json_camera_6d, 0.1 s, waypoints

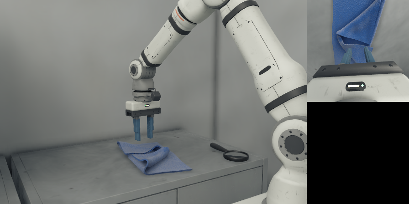R -32 114 1045, 2 99 14, -82 9 -56, 38. Camera 337, -1 -99 -14
{"arm": {"position": [-0.032, 0.114, 1.045], "rotation": [0.566, 0.107, -0.818, -0.825, 0.094, -0.558], "gripper": 0.038}}

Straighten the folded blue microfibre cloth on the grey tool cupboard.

{"arm": {"position": [-0.088, 0.156, 1.040], "rotation": [0.724, 0.083, -0.685, -0.690, 0.108, -0.716], "gripper": 0.038}}
